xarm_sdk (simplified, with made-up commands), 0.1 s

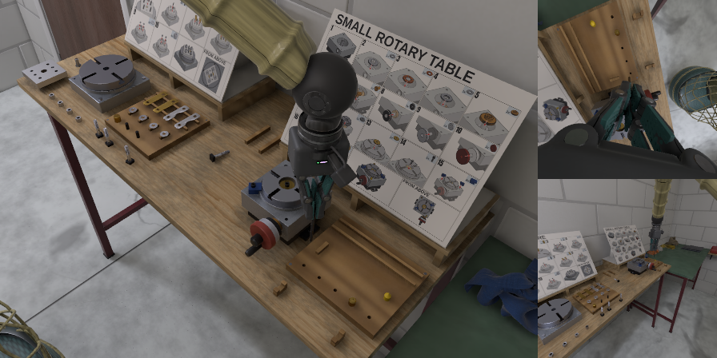R 641 -647 1042, 0 1 -100, -77 64 1, 4. Base. Camera 181 -946 1650, 53 45 -71, 65 -76 0
arm.set_servo_cartesian([641.1, -647.4, 1042.1, 179.7, 0.2, -129.7])
arm.set_gripper_position(30)
base.move(0.0, 0.0, 0.0)

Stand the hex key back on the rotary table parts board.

arm.set_servo_cartesian([636.5, -665.3, 1018.6, 179.7, 0.2, -126.7])
arm.set_gripper_position(0)
